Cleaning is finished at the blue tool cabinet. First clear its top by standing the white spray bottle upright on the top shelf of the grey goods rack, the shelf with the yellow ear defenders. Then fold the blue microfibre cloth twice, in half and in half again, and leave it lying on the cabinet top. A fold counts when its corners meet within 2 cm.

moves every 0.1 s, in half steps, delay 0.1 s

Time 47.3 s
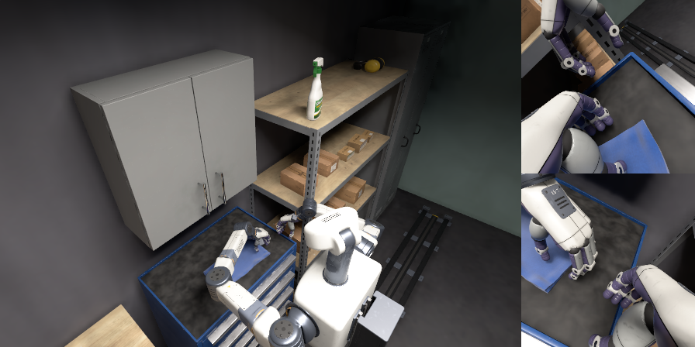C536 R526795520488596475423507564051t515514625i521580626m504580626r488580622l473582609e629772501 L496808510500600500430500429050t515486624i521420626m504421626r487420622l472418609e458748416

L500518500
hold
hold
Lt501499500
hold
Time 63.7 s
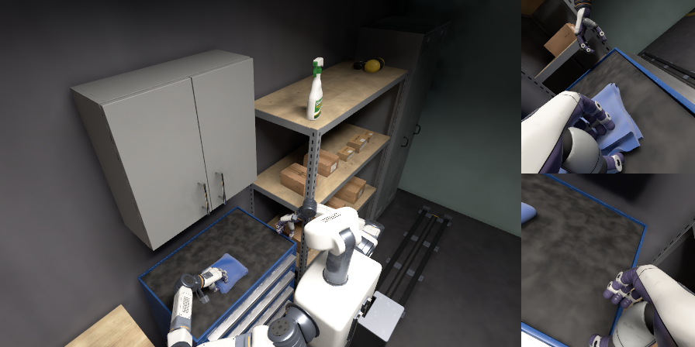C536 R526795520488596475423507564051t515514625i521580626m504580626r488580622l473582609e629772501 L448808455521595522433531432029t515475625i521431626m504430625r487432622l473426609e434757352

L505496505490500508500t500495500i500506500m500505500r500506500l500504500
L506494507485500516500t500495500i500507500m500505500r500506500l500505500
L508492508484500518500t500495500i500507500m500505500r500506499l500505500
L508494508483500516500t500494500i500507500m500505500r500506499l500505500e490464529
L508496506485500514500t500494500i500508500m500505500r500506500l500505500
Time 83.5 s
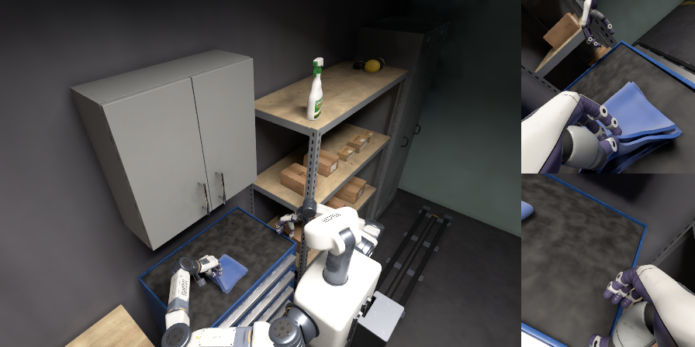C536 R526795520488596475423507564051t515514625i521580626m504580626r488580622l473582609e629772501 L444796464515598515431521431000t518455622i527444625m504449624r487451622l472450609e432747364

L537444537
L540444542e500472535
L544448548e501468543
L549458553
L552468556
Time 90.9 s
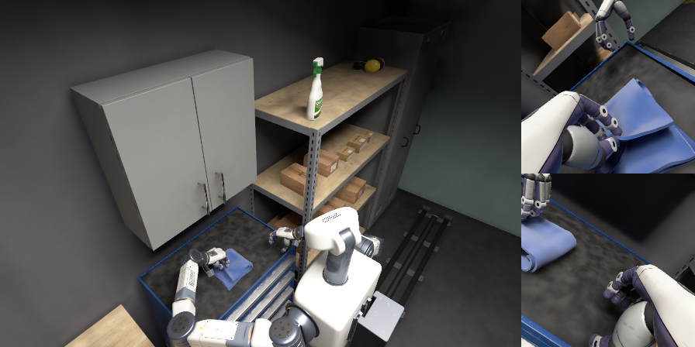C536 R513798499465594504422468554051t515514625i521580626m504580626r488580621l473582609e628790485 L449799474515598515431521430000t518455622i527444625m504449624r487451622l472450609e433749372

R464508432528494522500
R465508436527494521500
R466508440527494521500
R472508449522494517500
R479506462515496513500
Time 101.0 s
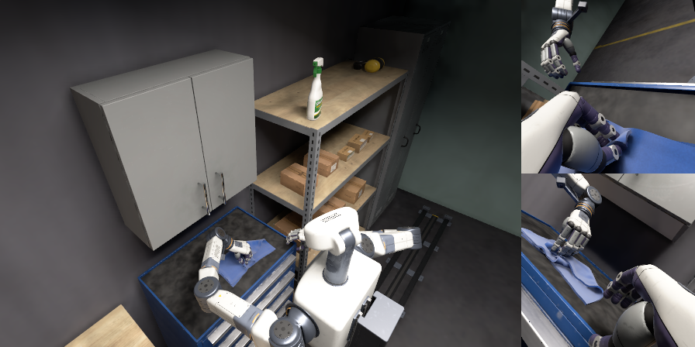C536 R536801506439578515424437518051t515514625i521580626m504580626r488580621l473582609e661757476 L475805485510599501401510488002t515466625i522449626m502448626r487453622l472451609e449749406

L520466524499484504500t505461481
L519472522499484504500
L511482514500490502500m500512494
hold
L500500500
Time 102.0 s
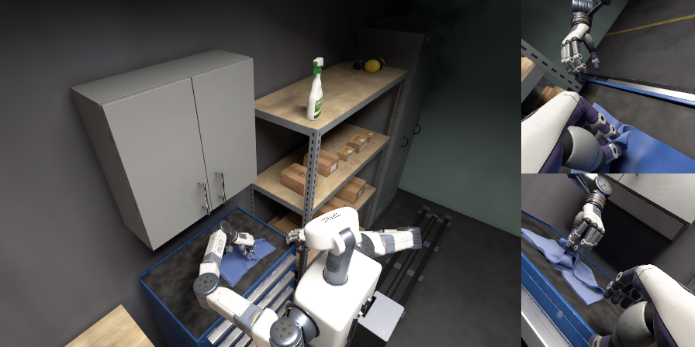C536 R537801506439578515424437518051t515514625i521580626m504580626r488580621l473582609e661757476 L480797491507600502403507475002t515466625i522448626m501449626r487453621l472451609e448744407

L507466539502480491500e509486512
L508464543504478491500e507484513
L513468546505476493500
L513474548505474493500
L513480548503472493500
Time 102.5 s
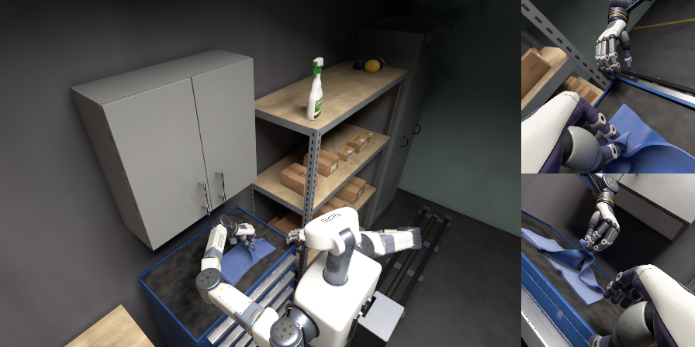C536 R537801506439578515424437518051t515514625i521580626m504580626r488580621l473582609e661757476 L482788502513599507411515457002t514465625i522448626m501448626r487453621l472451609e450742410

L514488546503472495500
L516496546503474495500
L518502545503474497500
L517506539503476497500
L511506528502482500500e508496508
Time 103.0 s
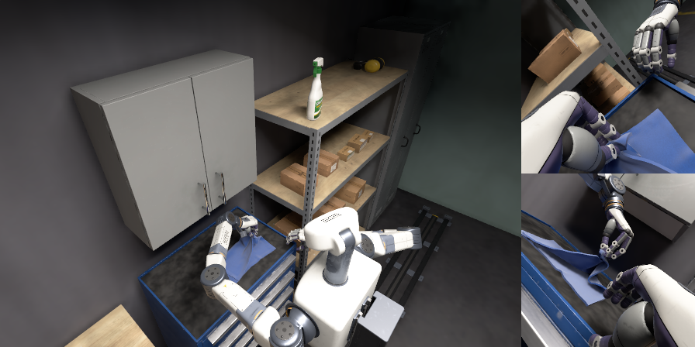C536 R536801506439578515424437518051t515514625i521580626m504580626r488580621l473582609e661757476 L486787514515598513425520437002t512465625i522448626m501448627r487453621l472451609e454742414

L505502515e506492507
L501498506502496500500
hold
hold
hold
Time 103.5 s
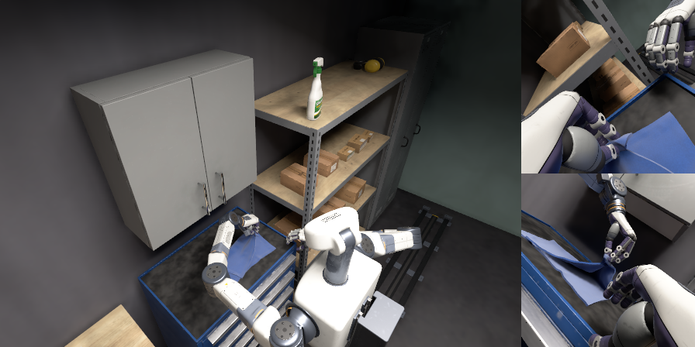C536 R537801506439578515424437518051t515514625i521580626m504580626r488580621l473582609e661757476 L487787517515598515429521433002t512465625i522448626m501448627r487453621l472451609e455741415

hold
hold
hold
hold
hold
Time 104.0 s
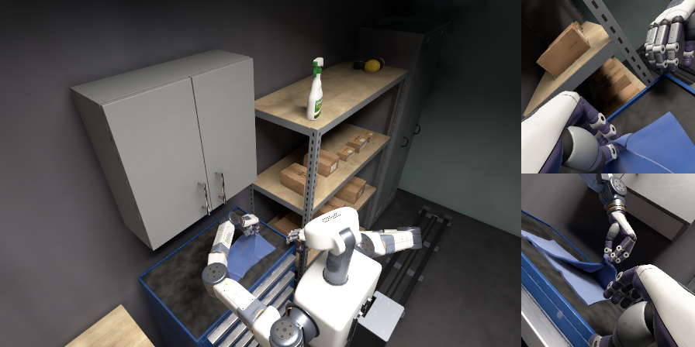C536 R537801506439578515424437518051t515514625i521580626m504580626r488580621l473582609e661757476 L487787517515598515429521433002t512465625i522448626m501448627r487453621l472451609e455741415

hold
hold
hold
hold
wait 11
L495518507495498503500
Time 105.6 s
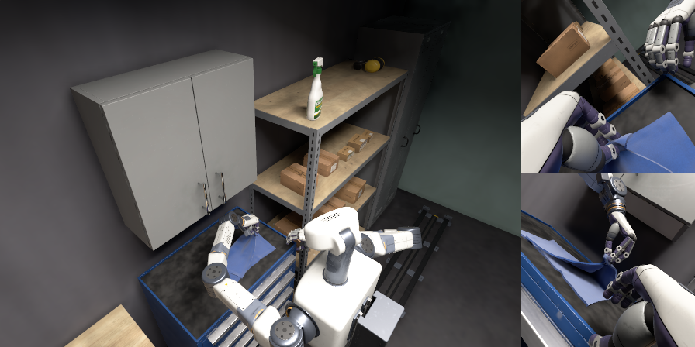C536 R537801506439578515424437518051t515514625i521580626m504580626r488580621l473582609e661757476 L487787517515598515429521433002t512465625i522448626m501448627r487453621l472451609e455741415

L491534514492494508500
L488542519490492510500
L488540521492492510500
L490540519492492508500
L489534515492492508500
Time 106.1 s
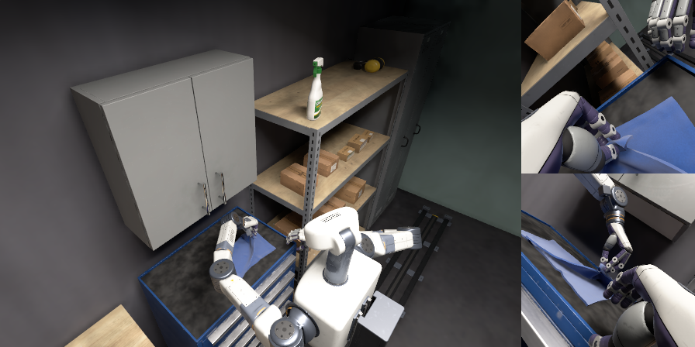C536 R537801506439578515424437518051t515514625i521580626m504580626r488580621l473582609e661757476 L485797521508599507432511427002t512465625i522449626m501448627r487453621l472451609e463743422

L492520508
hold
L500500500500500502500
hold
hold
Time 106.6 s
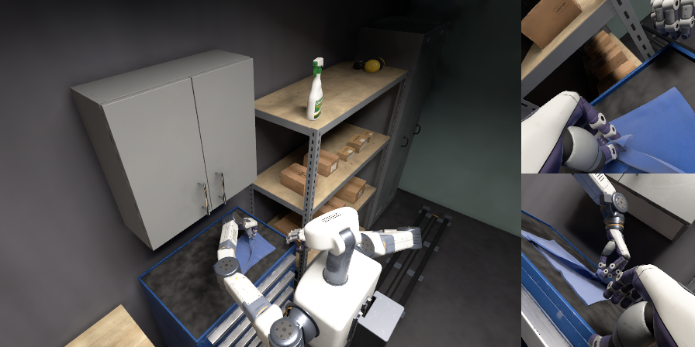C536 R536801506439578515424437518051t515514625i521580626m504580626r488580621l473582609e661757476 L483800522505600505433507426002t512465625i522449626m501448627r487453621l472451609e465743423

Rt500505500i500498500m500499500r500495500l500495500 L500498502t507466484i497519491m504510494r500497501l500498501
Rt501516498i500492499m500496499 L502496502t505484494i499501499m503498498r500492500l498490501
Rt500506499i500497499m500498499 L503496503t503507499i499484500m501488498r498474502l499479501
Rt501516497i500491499m500493499 L500496502t502517500i499479499m500484499r499475500l500478500
Rt500494501i500500501m500498501 L502494502t502521500i499480498m501485499r501483499l501486499
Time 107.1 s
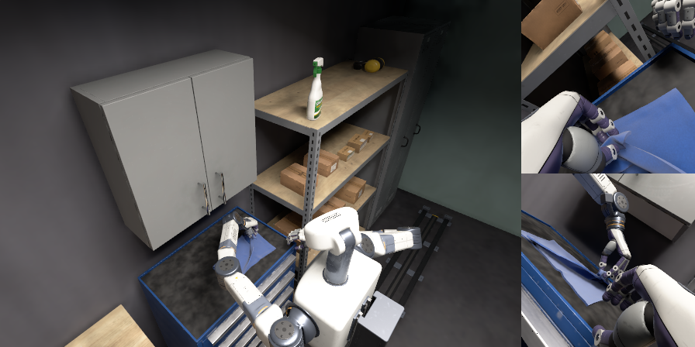C536 R537801506439578515424437518037t515524623i521575625m504577625r488576622l473577609e661757476 L484799523505600505433507426012t514466624i521439626m503439625r486435623l470435611e465743424

L502494502t501512500i500489499m501488500l502492499
L500496502t500503500i500497500m500494500
L500494502m500498500
Rt500499500 L500488500i500501500
L502480498
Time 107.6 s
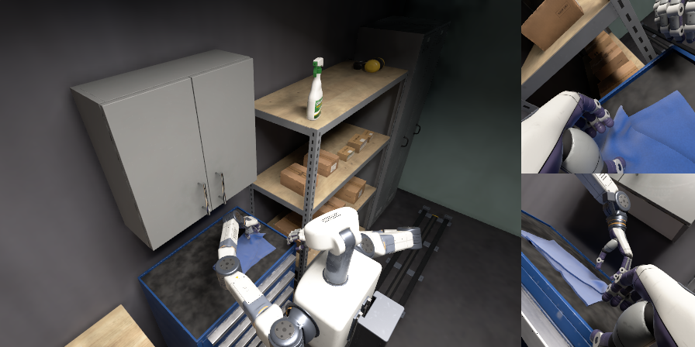C536 R537801506439578515424437518041t515519624i521574626m504575626r488575622l473577609e661757476 L484797523505600505433507426042t515482624i521425625m504425625r488425622l473423610e466742424

L501466494500496500500e479472490
L499456488500492500500
L492462473500482500500
R498500498 L484474458498470500500
R486494501496506493500 L474488440498456498500
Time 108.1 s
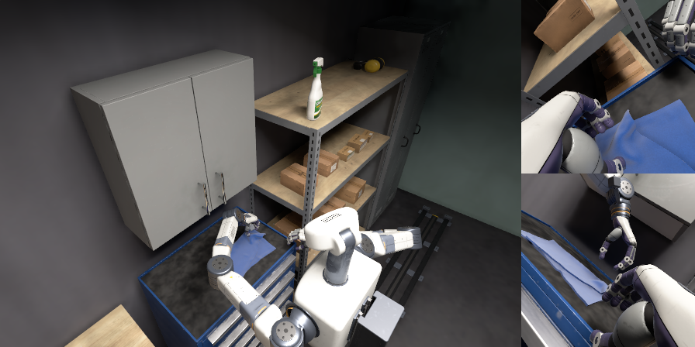C536 R537801506439578515424437518041t515519624i521574626m504575626r488575622l473577609e661757476 L483789519503600505441506420041t515481624i521425625m504425625r488425622l473423610e459735420

R474486504491512486500 L469496427498448498500
R462482506489516480500 L468502421498444498500e449412429
R459484507489516478500e455468582 L471502427497446497500e471408445
R463486508489516480500 L476504438497452497500e482434457
R471490509492514483500 L481506451498462498500e484472467
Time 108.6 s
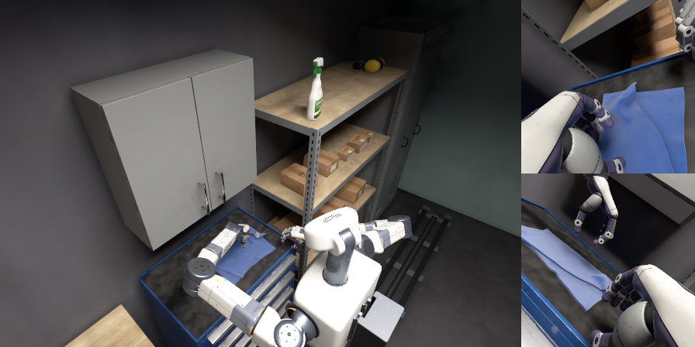C536 R529798507453587514419451531041t515519624i521574626m504575626r488575622l473577609e654753489 L475788500502600505483505402041t515481624i521425625m504425625r488425622l473423610e444716402

R475492508493512485500 L483506459498466498500e486490472
R475492508493512485500 L483504459496468499500
R472492511492514483500 L481508451496464499500
R468492511492516481500e448574516 L478510448498460500500
R463494508489516480500e431594512 L475512442498454500500
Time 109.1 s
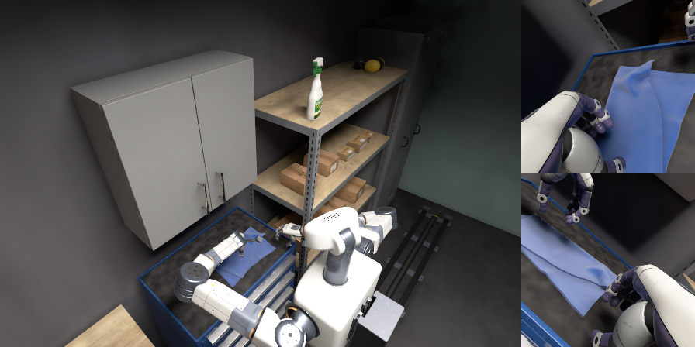C536 R523796510468594512417466545041t515519624i521574626m504575626r488575622l473577609e642752502 L470790488501600503516503401041t515481624i521425625m504425625r488425622l473423610e440711393

R455496508486516476500 L471516435496448501500
R449498511488518474500 L469520427496444499500
R447500512488520474500 L467522427496442499500
R453502511488520474500 L470522431496446499500e492508481
R463502508489516480500 L477518442496456501500e495506489
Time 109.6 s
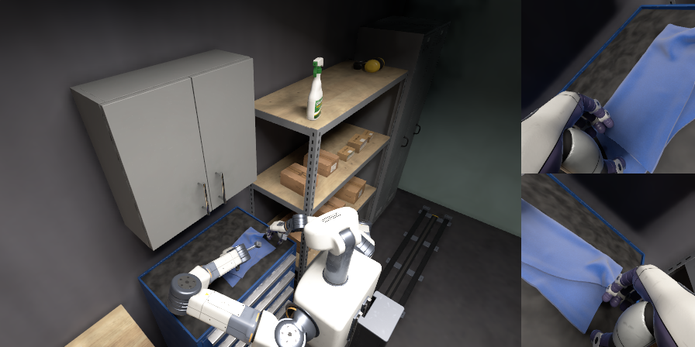C536 R511796512491600504422491561041t515519624i521574626m504575626r488575622l473577609e617774506 L462794470500600501560501420041t515481624i521425625m504425625r488425622l473423610e436714385

R475502508493510485500 L484512458498468500500e496506491
R489500505498506492500 L493508479498484500500e500502498
L499502494498494500500
R500500500500500500500
hold
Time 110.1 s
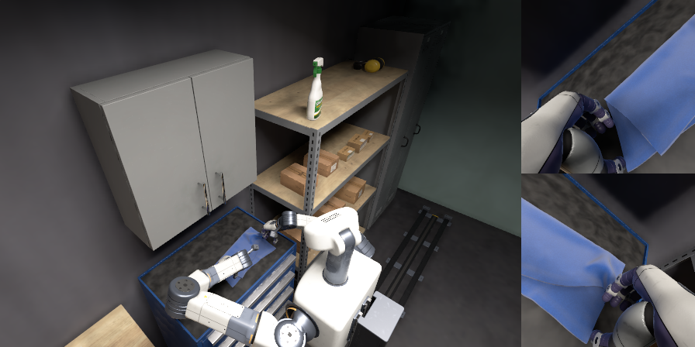C536 R507796513500600500426500567041t515519624i521574626m504575626r488575622l473577609e603778508 L459797463500600500575500434041t515481624i521425625m504425625r488425622l473423610e435715382

L500502500
R500514500 L498516500
R498534502 L498534502
R498542502 L501540504
R498540502 L501538504
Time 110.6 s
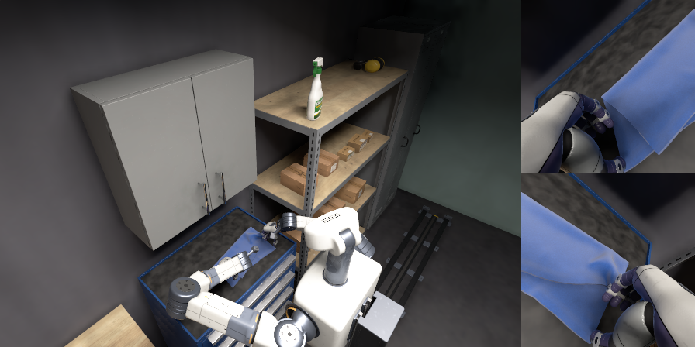C536 R507801513500600500425500567041t515519624i521574626m504575626r488575622l473577609e603779507 L459801463500600500575500433041t515481624i521425625m504425625r488425622l473423610e435717383

R498530502 L500532502
R498526500 L500528498
R500526500 L500526498e502510508
R500524500 L500524500
R500518500 L500516502
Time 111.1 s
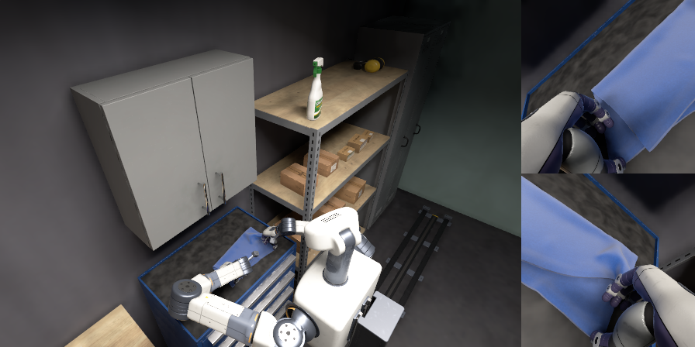C536 R506809513500600500425500567041t515519624i521574626m504575626r488575622l473577609e606781505 L459809463500600500575500434041t515481624i521425625m504425625r488425622l473423610e435723386

L500508500
hold
Ri500501499m499500500
R500506500
Rt500505500i500495500m500495500r500495500l500496500 Lt500495500i500504500m500504500r500505500l500503500
Ri500496500
Rt500505500i501496500m500495500r500495500l500496500 Li500504500m500504500r500505500l500503500
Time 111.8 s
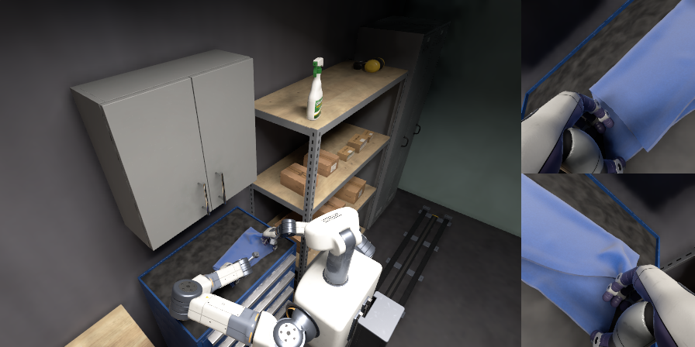C536 R506810513500600500425500567039t515520624i521574625m504574625r488574622l473576609e606781504 L459810463499600500575501434039t515480624i521426625m504426625r488426622l473424610e435723386

Rt500505500i501495500m500495500r500495500l500496500 Lt500496500i500504500m500504500r500505500l500504500
Ri500496500r500495500l500496500 Lt500496500i500504500r500505500l500504500
Rt500504500i500496500m500496500r500495500l500495500 Lt500496500i500504500m500504500r500505500l500504500
Rt500505500i500496500m500496500r500495500l500495500 Lt500496500i500504500m500504501r500505500l500505500
Rt500505500i500496500m500496500r500495500l500495500 Lt500496500i500504500m500504501r500505500l500505500
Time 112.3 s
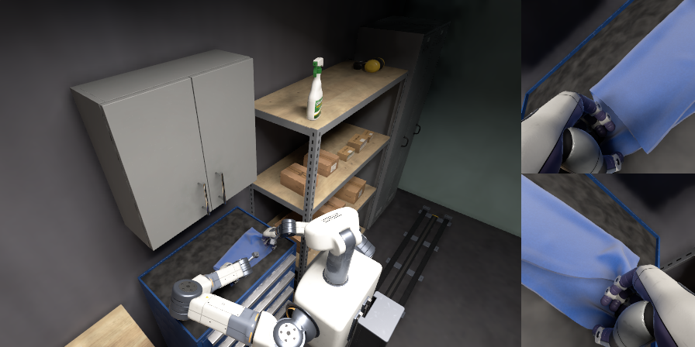C536 R506810513500600500425500567025t515526625i521567625m504566625r488565622l472569609e606781504 L459810463499600501575501434027t515474624i521432625m504432625r488435622l472430610e435723386

Rt500505500i500496500m500496500r500495500l500494500 Lt500495500i500504500m500504500r500505500l500506500
Rt500505500i500496500m500496501r500495500l500494500 Lt500495500i500504500m500505500r500505500l500506500
Rt500505500i500496500m500496501r500495500l500494500 Lt500496500i500504500m500505500r500505500l500506500
Rt500505500i500496500m500496500r500495500l500494500 Lt500495500i500504500m500505500r500505500l500506500
Rt500505500i500496500m500495500r500495500l500494500 Lt500495500i500504500m500505500r500505500l500506499
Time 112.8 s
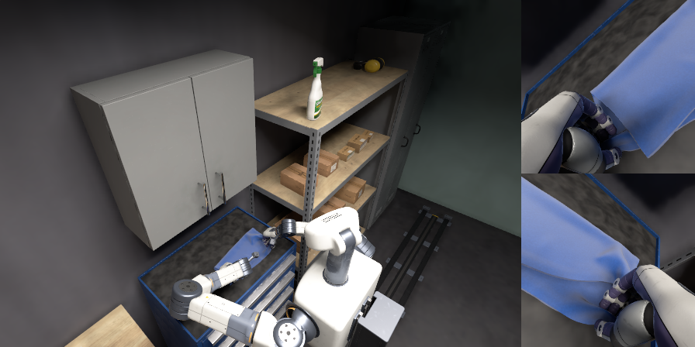C536 R506810513500600500425500567010t515535625i521560625m504559625r488557622l472559610e606781505 L459810463499600501575501434013t515467624i521438625m504440625r488444622l472440610e435723386

Rt500505500i500496500m500495500r500495500l500494500 Lt500495500i500504500m500505500r500505500l500506499
Rt500506499i500495500m500496500r500495500l500494500 Lt500495500i500505500m500505500r500505500l500506500
Rt500507499i500495500m500495500r500495500l501495500 Lt500494500i500505500m500505500r500505500
Rt500505500i500494500m500495500r500496500 Lt501493500i500505500m500505500r500504500l501504500
Rt500505498i500496499m500499499r500499500l500499499 Lt501497499i500507499
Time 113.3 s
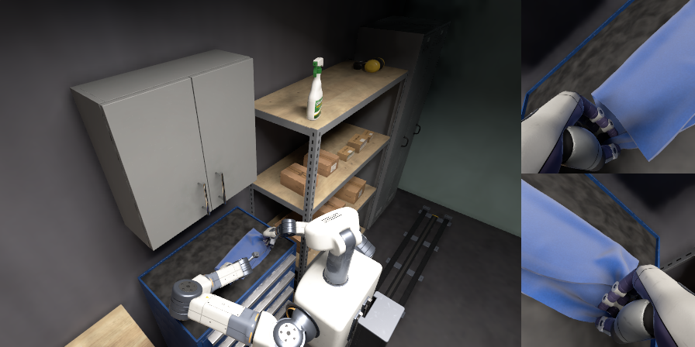C536 R506810513500600500425500567003t515537625i521556626m504555626r488549622l472550610e606781505 L459810463499600501575501434004t514463625i521443626m504445626r488451622l472449609e435723386

Rt502521493i499489496m500495497r500499500 Li500508499m500501499
Rt503534485i499482492m500490495 Li500508498
Rt505542479i498479490m501488495 Lt501491498i500505499m500503499
Rt505542479i496481490m501489495 Lt502477493i499510496m500507498
Ri494483491 Lt504465485i498516492m500510495
